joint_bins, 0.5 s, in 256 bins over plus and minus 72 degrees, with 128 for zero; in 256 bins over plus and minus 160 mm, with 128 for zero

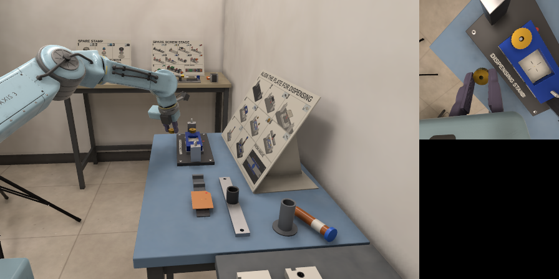R joints 13 71 -46 51 39 61 136, 730 -366 65, 34 -17 -93, -44 -90 0, 24. Torso joints 544. Camera -252 -386 436, 92 -10 -39, -10 -99 2

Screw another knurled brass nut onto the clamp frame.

156 121 156 120 109 156 39 0 128
